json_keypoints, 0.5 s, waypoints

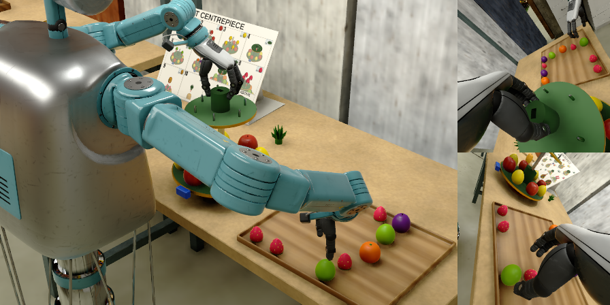R 306 -496 967, 0 0 -100, 68 73 0, 63, tips 15 8 124, 21 86 125, 4 86 125. L 441 -56 1132, -1 -1 -100, -47 88 -1, 40, tips 15 -18 124, 20 -72 125, 3 -73 125. Base. Camera -697 -1177 1897, 62 60 -51, 69 -73 -2
{"right": {"points": [306.2, -495.9, 1086.5, 278.0, -525.9, 966.4, 334.4, -465.3, 966.6], "thumb": [15.0, 7.8, 124.2], "index": [21.2, 85.6, 125.2], "middle": [3.8, 85.6, 124.8]}, "left": {"points": [441.8, -55.3, 1252.4, 427.1, -30.1, 1132.2, 455.1, -82.8, 1132.6], "thumb": [14.5, -17.6, 124.3], "index": [20.5, -72.0, 125.1], "middle": [3.2, -72.6, 125.1]}, "base": [0.0, 0.0, 0.000]}

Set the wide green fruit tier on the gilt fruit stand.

{"right": {"points": [306.2, -495.7, 1086.7, 277.8, -525.8, 966.7, 334.4, -464.9, 966.8], "thumb": [15.2, 8.0, 124.2], "index": [21.2, 85.8, 125.2], "middle": [3.9, 85.8, 124.9]}, "left": {"points": [440.3, -56.1, 1204.6, 429.8, -36.4, 1084.5, 450.7, -76.5, 1084.7], "thumb": [16.6, -49.6, 115.4], "index": [20.1, -50.8, 119.0], "middle": [4.1, -61.2, 121.8]}, "base": [0.0, 0.1, 0.000]}
